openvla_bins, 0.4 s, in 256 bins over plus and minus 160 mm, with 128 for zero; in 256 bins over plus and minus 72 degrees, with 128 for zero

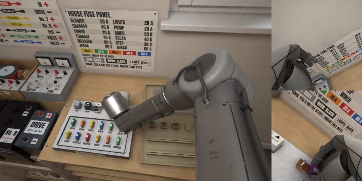R -70 88 786, 4 61 79, 10 -79 61, 19, tips 16 34 134, 25 70 135, 7 69 135, -11 46 60. L -244 -268 359, 3 65 76, -2 76 -65, 104, tips 9 10 133, 25 -112 135, 7 -113 135, -11 -113 131. Base. Camera 711, -3 -65 -76

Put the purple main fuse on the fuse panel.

128 129 130 128 128 128 10 128 127 128 128 128 128 128 128 128 128 128 128 128 128 128 128 128 128 255 128 128 128 128 128 128 128 128 128 128 128 128 128 128 128
